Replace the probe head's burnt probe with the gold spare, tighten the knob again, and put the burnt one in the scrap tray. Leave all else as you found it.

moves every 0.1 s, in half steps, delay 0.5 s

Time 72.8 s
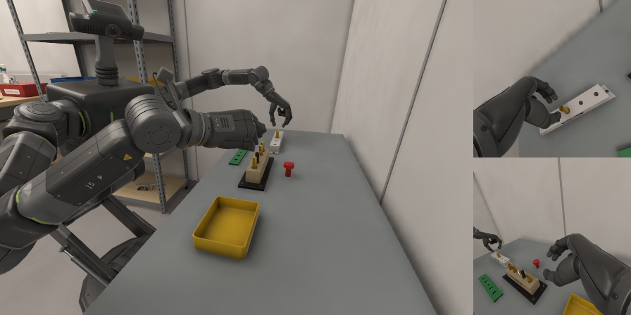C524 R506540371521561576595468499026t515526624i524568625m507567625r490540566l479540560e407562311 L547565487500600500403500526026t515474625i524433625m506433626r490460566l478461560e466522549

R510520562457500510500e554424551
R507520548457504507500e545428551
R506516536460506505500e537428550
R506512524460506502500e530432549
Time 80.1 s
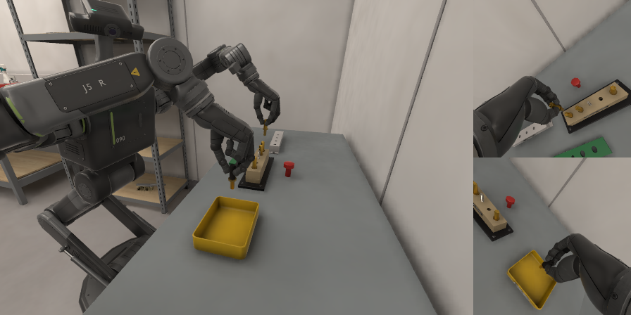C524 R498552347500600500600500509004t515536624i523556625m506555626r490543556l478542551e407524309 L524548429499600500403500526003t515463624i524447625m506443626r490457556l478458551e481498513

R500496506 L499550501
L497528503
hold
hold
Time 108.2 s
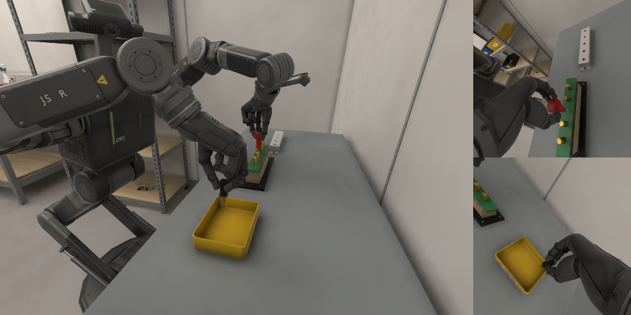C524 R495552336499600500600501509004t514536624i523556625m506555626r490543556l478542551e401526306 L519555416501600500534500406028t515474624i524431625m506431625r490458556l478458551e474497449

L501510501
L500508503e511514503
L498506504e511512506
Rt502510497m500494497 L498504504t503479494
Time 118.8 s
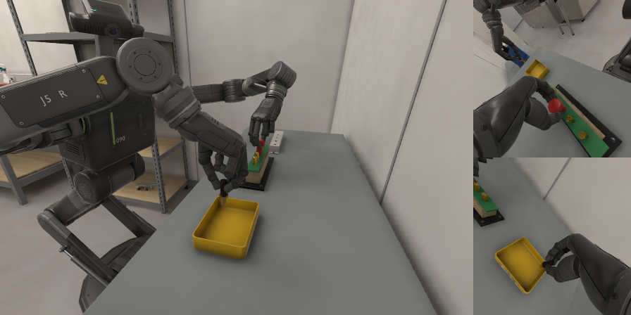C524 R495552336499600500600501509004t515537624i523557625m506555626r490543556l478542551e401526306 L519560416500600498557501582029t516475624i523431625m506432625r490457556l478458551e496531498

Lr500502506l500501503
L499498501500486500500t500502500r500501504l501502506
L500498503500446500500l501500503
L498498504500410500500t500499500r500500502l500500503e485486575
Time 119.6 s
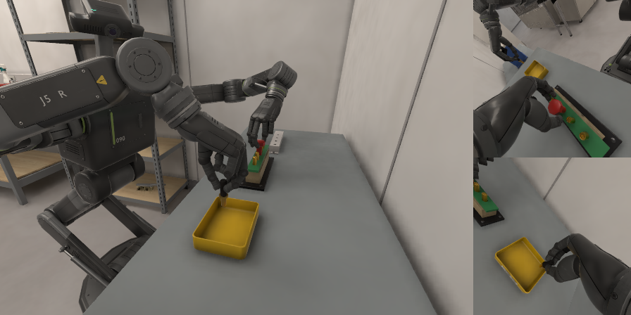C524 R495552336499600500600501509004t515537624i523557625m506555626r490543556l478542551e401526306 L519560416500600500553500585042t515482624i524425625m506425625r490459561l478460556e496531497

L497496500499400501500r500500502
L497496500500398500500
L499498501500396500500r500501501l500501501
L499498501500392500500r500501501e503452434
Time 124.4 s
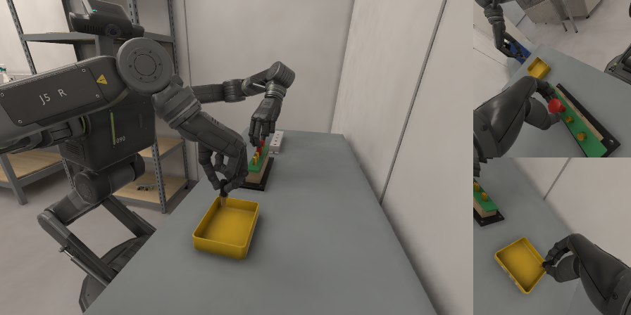C524 R495552336499600500600501509004t515537624i523557625m506555626r490543556l478542551e400525306 L519560416500600499555501583028t516475624i525432625m506433625r490457556l478458551e496531499

Li499496500m501495500r500502506l501503503
Lt500503500r500501504l501502505
L499498501500486500500t500500501r500503504
Ri499495499 L500498503501448499500r500502504l500500502e492492546
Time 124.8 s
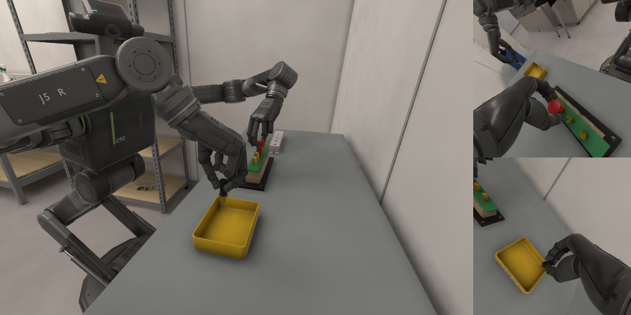C524 R495552336500600500600501509004t515537624i523557625m506555626r490543556l478542551e400525306 L519560416499600499559501581033t515479625i525430625m506430625r490457556l478458551e496531497

L498498504501410499500l500500502
L497496506500392500500t500499500
L497496503497390500500r500500502l500500502e477464566
L499496501497394500500r500499501
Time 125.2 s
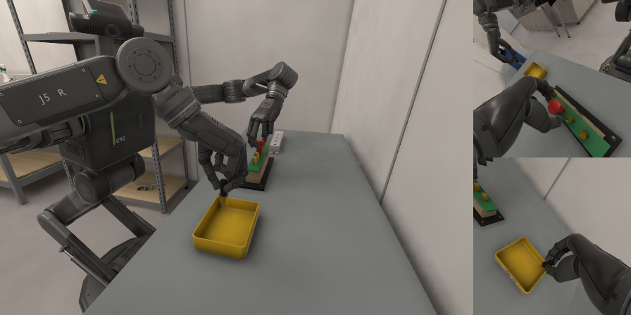C524 R495552336499600500600501509004t515537624i523557625m506555626r490543556l478542551e400525306 L519561416499600499558501581043t515483624i524425625m506425625r490458561l479461555e496531496

L497496500497398500500r500499501l500500502
L497498500500400500500
L497498500500400500500r500500501
L499496501500398500500e500454456
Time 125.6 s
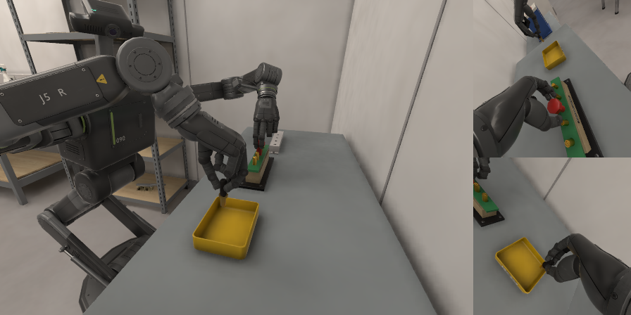C524 R495552336499600500600501509004t514536624i523556626m506555626r490543556l478542551e400525306 L519561416500600501503499600042t515482625i524425625m507425625r490461564l479461557e494529508

L500496500500390500500
L500496500500386500500e503452417
L497498500500384500500
L499498501500384500500
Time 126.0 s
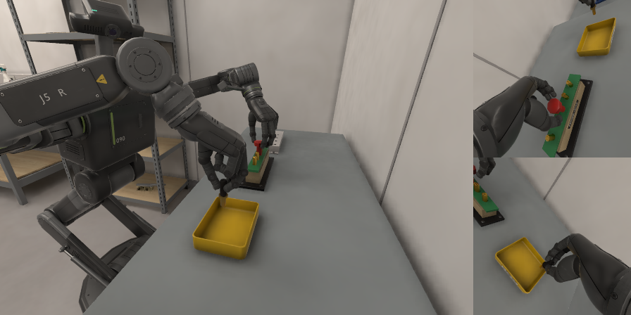C524 R495552336499600500600501509004t514536624i523556626m506555626r490543556l478542551e401525306 L519561416500600500439500579041t515481625i524425625m507425625r490460566l478461559e490520514

L499498501501384501500e494470387
L497500503503386503500e475446383
L496496501503384503500e462440384
L497494503503384500500
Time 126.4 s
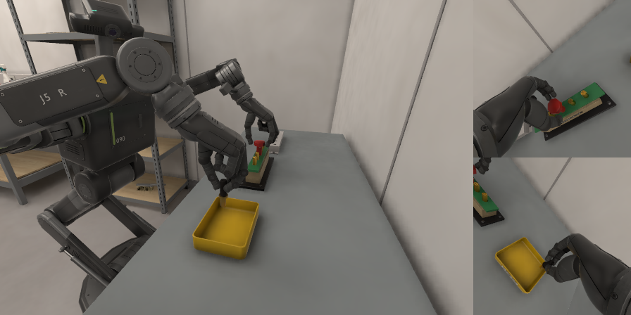C524 R495553336499600500600501509004t514536624i523556626m506555626r490543556l478542551e401526306 L519561416499600499401500517041t515481625i524425625m507425625r490460566l478461559e491512503

L497496503503386500500e477500403
Ri499494498 L498500504501386501500e482516415
L500498503500386500500e478514419
L499496501500410500500t500494500i500505500m500505500e479510434
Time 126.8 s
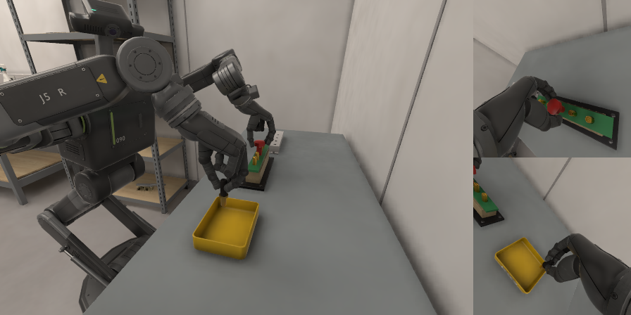C524 R495552336499600500600501509004t514536624i523556626m506555626r490543556l478542551e401525306 L519561416499600499418499442041t515481625i524425625m507425625r490460566l478461559e489504483

L496496501500450500500i500511500m500511500
L496498501500482500500t500494500i500507500
Lt500495500i500499500m499500500
L499500501500498500500t502480495i498508498m499507497r500500499l501500499e495500491
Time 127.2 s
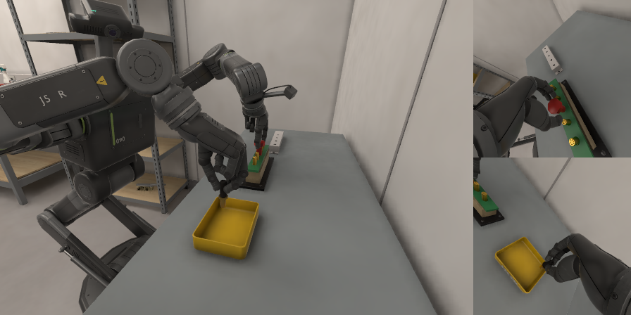C524 R495553336499600500600501509004t514536624i524556625m506555626r490543556l478542551e401526306 L519561416499600500484499401041t515481625i524425625m507425625r490460566l478461559e484501464

L499500501499498501500t504462485i497518494m499516492r500500497l501500497
L498500504500520500500t506453476i497526491m499524489
L498500504499564499500t506456478m499523490r500500497l501500497e501476535
L498498504499600499500i497526491m500523490r500500497l501499498
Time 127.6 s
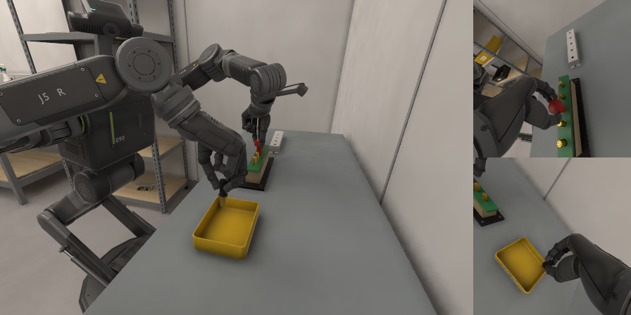C524 R495552336500600500600500509004t514536624i524556625m506555626r490543556l478542551e401525306 L519560416500600500517500401031t515478625i524431626m507432626r490460566l478461559e481502456

L498498504500614500500t505459480i496525491m501521491r500500497l501499498
L501498504500616500500t504463483i496522492m500519492r500500497l500500498
L501500501500616500500t503467486i496519494m499516493r500500497l500500498
L501500501499614499500t503470489i497517495m499515495l500500498e517498599
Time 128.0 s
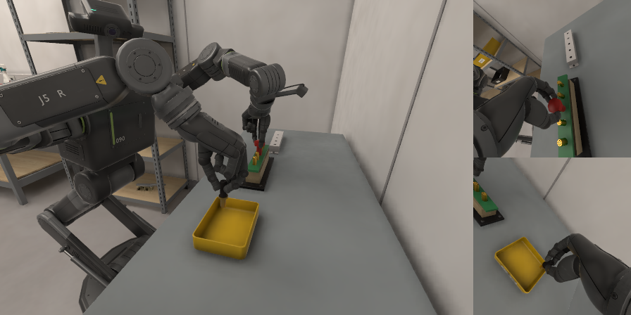C524 R495553335499600500600501509004t514536624i524556625m506555626r490543556l478542551e401525306 L519561416500600500508500400027t515473624i524431625m505432625r490460563l479461557e481501455

L500498503499614499500t503471490i498516495m500513495r500499498l500499498
L499498501497614500500t503472491i498515496
L499500501500616500500t503473491m500512496r499499498l500499499e511524611
L499500501500616500500t503474491r499499499l500499499
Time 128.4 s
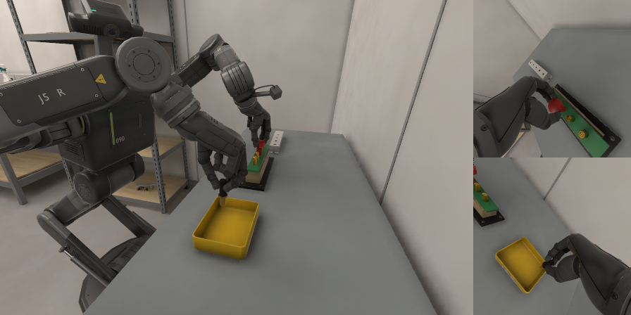C524 R495552336500600500600500509004t514536624i524556625m506555626r490543556l478542551e401525306 L519561416500600500436500423027t515474624i524432625m506432625r490460560l479460554e481494468

L499500501500616500500t503473491
L499500501497612500500t503470489i498516495m501514495r500498499e508554584
L499500501497602500500t504468488i498518494m501515494
L497500500499594499500
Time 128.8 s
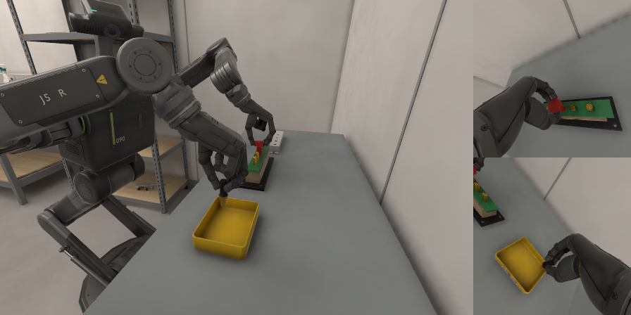C524 R495552336499600500600501509004t514536624i524556625m506555626r490543556l478542551e401526306 L519561416500600499400499491028t514475624i523432625m505433625r491459558l479459552e484495489

L496498498500594500500e521572525
L496498498500594500500e530594505
L496498498500598500500e536612482
L497498500500606500500e537602451
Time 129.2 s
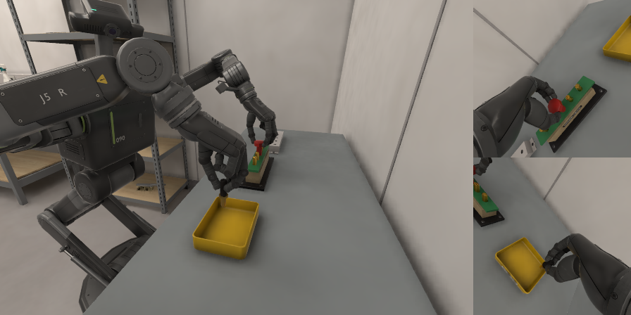C524 R495552336499600500600501509004t514536624i524556625m506555626r490543556l478542551e401525306 L519561416500600500422500563027t515475624i523432625m506432625r490458556l478458551e486503508

L496500501500614500500
L496500501499618501500
L494498500499594501500t501484496i499509498m500507498
Rt501510496 Lt501500500i500501500m500501500
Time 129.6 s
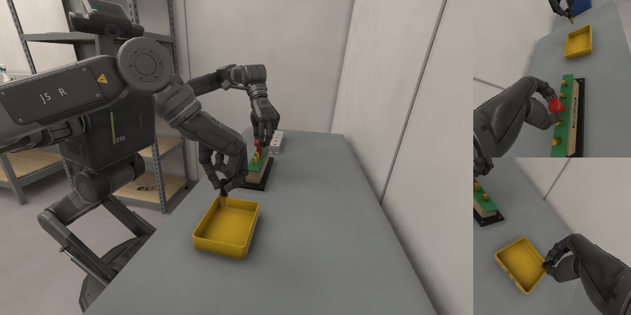C524 R495552336499600500600501509004t514536624i524556625m506555626r490543556l478542551e401525306 L519561416500600500475500597027t514475624i524432625m506432625r490457556l478459551e489516514

L496498501t500501500i500499500m500499500
Lt500501500i500498500m500498500
Li500497500m500497500
Lt501501500i500497500m500497500
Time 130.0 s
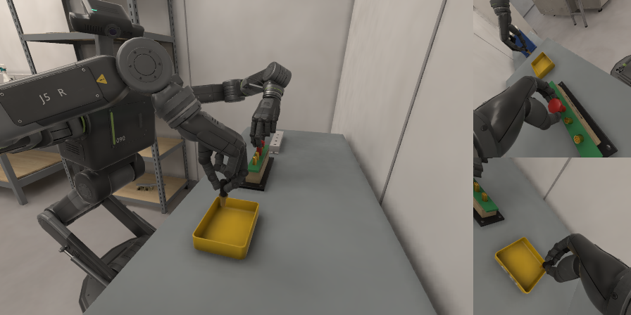C524 R495552336499600500600501509004t514536624i524556625m506555626r490543556l478542551e400525306 L519561416500600499548501588027t515475624i524432625m506433625r490457556l478459551e495531502

Lt501505500i500495500m500494500r500501502l500500502
Lm500496500r500502506l500501503
Lt501503500r500501505l501502506
Lt500500499r500501503
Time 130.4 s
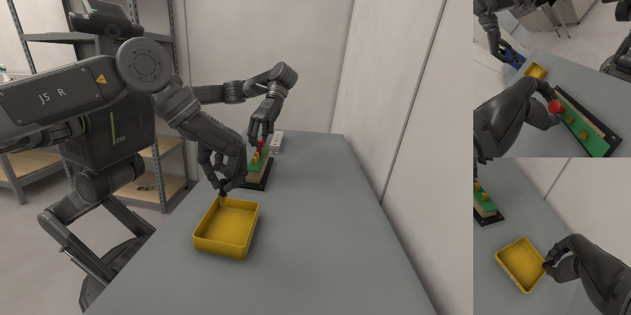C524 R495552336499600500600501509004t515536623i524556625m506555625r490543556l478542551e400525306 L519561416499600499559501581033t514478625i524431625m506430625r490457556l478459551e496532496

Lt500499500i499500500r500500502l500500503
Lr500500502l500500502
Lr500500502l500500502
Lr500500502
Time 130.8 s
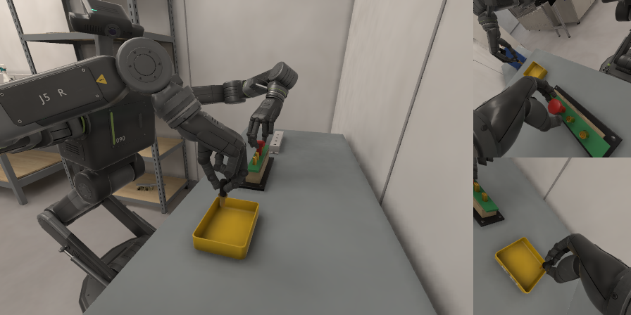C524 R495552336499600500600501509004t515536623i524556625m506555625r490543556l478542551e400525306 L519561416499600499558501581042t515482625i524425625m506425625r490459560l478459553e496532496

Lr500500502
L500498503500492500500
L500498503500456500500r500501501e495492538
L499498501500418500500
L497496503500396500500
L497498503500392500500e479470567
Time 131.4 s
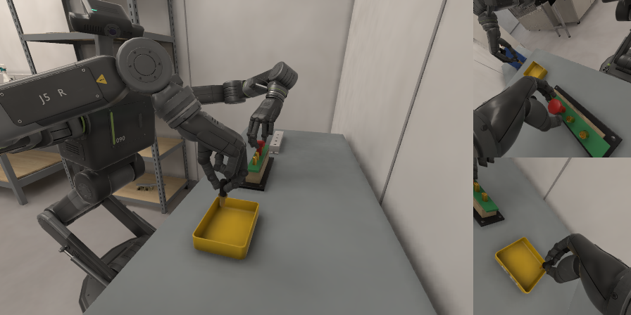C524 R495552336499600500600501509004t515536623i524556625m506555625r490543556l478542551e400525306 L519561416500600499558501581041t515482625i523425625m506425625r490459564l479460559e496532496

L497498503499394499500
L497498500497398500500
L497498500497400500500
L499498501499398501500e495452483
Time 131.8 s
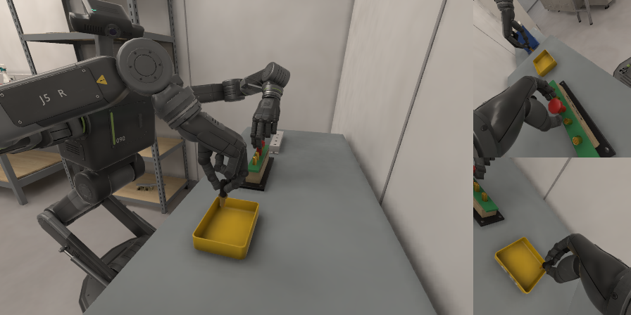C524 R495552336499600500600501509004t515536623i524556625m506555625r490543556l478542551e401525306 L519561416500600500526500597041t515482625i523425625m506425625r490460566l479460559e495531503

L499496501500396500500
L497496500500390500500
L499496499500386500500
L499498501500386500500e504458405
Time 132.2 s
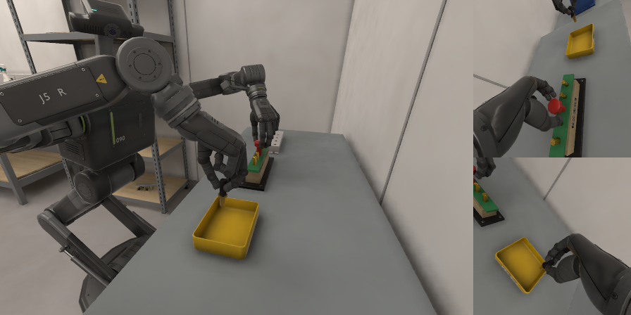C524 R495552336499600500600501509004t515536623i524556625m506555625r490543556l478542551e401525306 L519561416500600500456500590041t515482625i523425625m506425625r490460566l479460559e491524514

L499498501501386501500
L497496500501384501500e497472390
L496500501501384501500e482456385
L496498501501386501500e466442389
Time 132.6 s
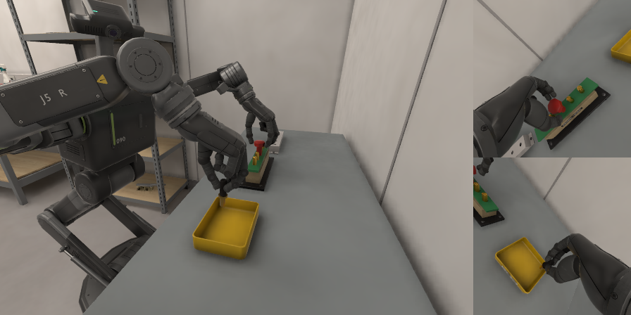C524 R495552336499600500600501509004t515536623i524556625m506555625r490543556l478542551e401526306 L519561416500600499408500539041t515482625i523425625m506425625r490460566l479460559e491515508

L497496503501386501500e469464395
L499494501501386501500e473488402
Rt501509497i498494497 L498498504501386501500e480508409
L500498503501388501500e477512417
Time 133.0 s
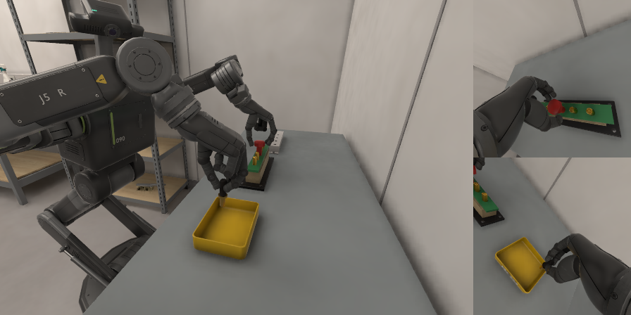C524 R495552336499600500600501509004t515536623i524556625m506555625r490543556l478542551e401525306 L519561416500600498407499463041t515482625i523425625m506425625r490460566l479460559e491509489

L499498501500408500500t500495500i500505500m500505500e479510432
L497496500500448500500t500489500i500510500m500511500
L497498503500480500500t501489498i500505499m500505499
Lt502473491i499512496m499512495r500499498l500500498
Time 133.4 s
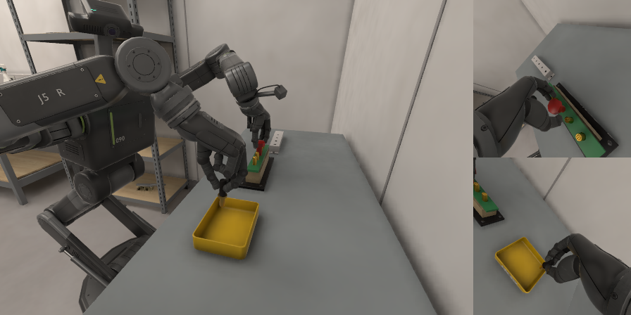C524 R495552336500600500600501509004t515536623i524556625m506555625r490543556l478542551e401525306 L519561416500600499461499408041t515482625i523425625m506425625r490460566l479460559e485501469

L497500503500498500500t505457480i497520493m499520490r500500497e496500493
L497498503500498500500t506453475i497524492m499523489r500500497l501500497e496498493
L497498503500516500500t506452474i497526491m499525489r500500497e494490503
L498498504500560500500r500500497l501499498
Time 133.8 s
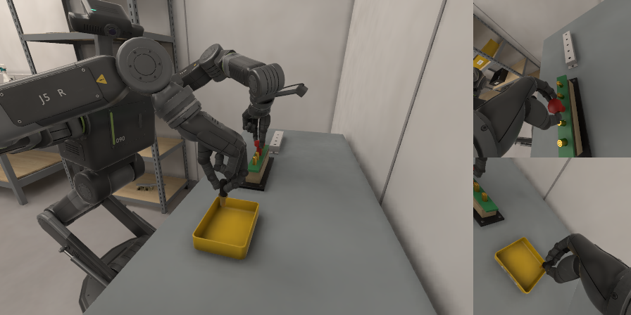C524 R495552336499600500600501509004t515536624i523556625m506555625r490543556l478542551e401525306 L519560416500600500513500401031t515476625i524430626m506430626r490460566l479460559e482502456

L497498506499596499500t506455476i496525491m500524489r500500497l500500498
L497498506499612499500t505458479i496522492m501522490r500500497l500500498e491448563
L498498504500614500500t504462483i497520494m500519492l500500498
L500498503500616500500t503464484i497518494m499518493r500499497l500499498e513484589
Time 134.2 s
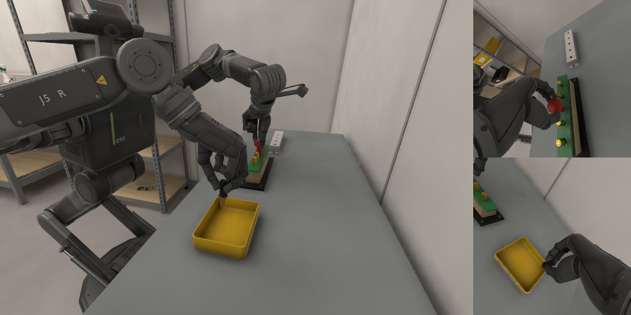C524 R495552335499600500600501509004t515536624i523556625m506555625r490543556l478542551e401525306 L519561416500600500514500401027t515473624i524431625m506431625r490460563l479460556e481502456

L501498504500616500500t503467486i497517495m499516494l500499498
L501498504499618499500t502469488i497516495
L500498503499616499500i498515496m500515495r499499499l500499499e511510608
L500498503499616499500t502470489m500514495
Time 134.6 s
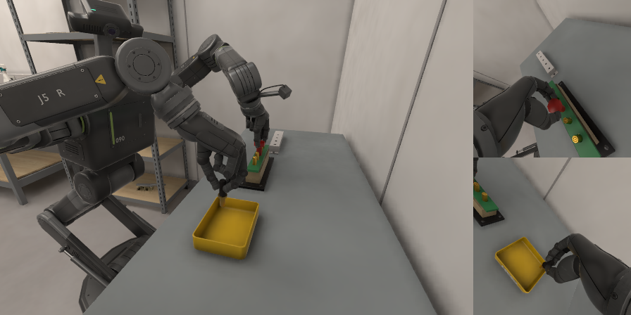C524 R495552336499600500600501509004t515536624i523556625m506555625r490543556l478542551e401525306 L519561416500600499453499412027t516474624i524432625m507431625r490460559l479460554e480495464

L500500503499616499500i498514496r499498499e509534608
L500500503499616499500t501471490
L500500503499612499500t501470489
L501498501499602499500t502468488i498515495m500515494
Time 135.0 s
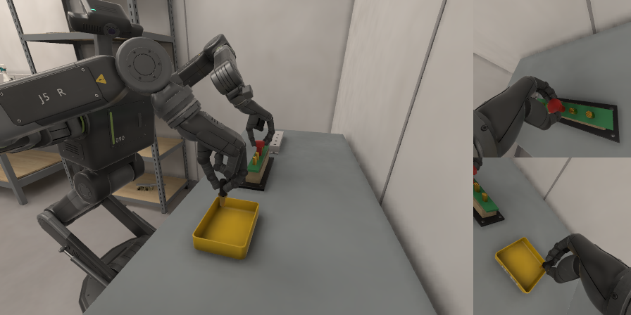C524 R495552336500600500600500509004t515536624i523556625m506555625r490543556l478542551e401525306 L519561416500600499404499471027t516474624i524432625m506432625r490459557l478459552e482492483

Rt500510497 L501498501499598499500
L500498500497596500500t502466487i498516495m500516494e523578527
L500498500497596500500t503465486i498517495e532602508
L500498500499600501500e537616484
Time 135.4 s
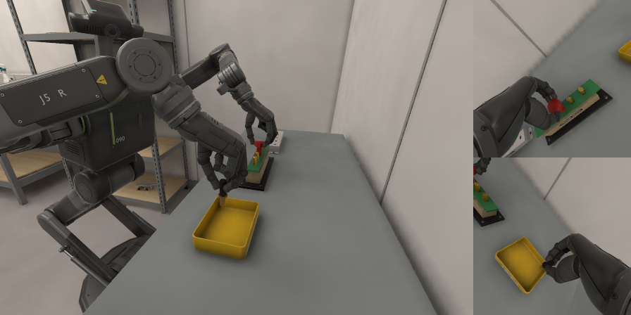C524 R495552336499600500600501509004t515536624i523556625m506555625r490543556l478542551e401526306 L519561416500600500412500547028t516474624i524432625m506431625r490457556l478458551e484498504

L501498501499606501500
L500498500499614501500t502465486
L500498500497616500500
L499498499497594500500t500482495i498508498m500508497
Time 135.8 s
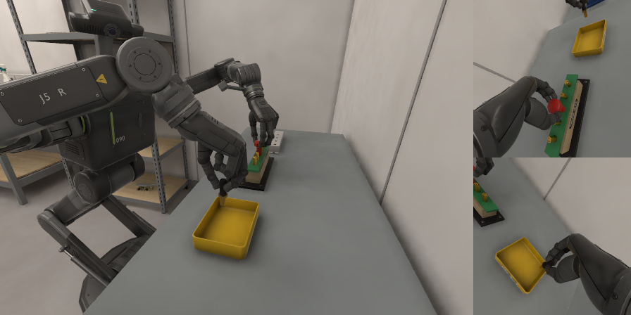C524 R495552336500600500600500509004t514536624i523556625m506555625r490543556l478542551e401525306 L519561416500600500460500592027t515474624i524432625m506432625r490457556l478458551e487511514

Lt500501500i500501500m500501500
Li500499500m500499500
Lt499501500i500498500m500498500
Lt499501500i500498500m500497500
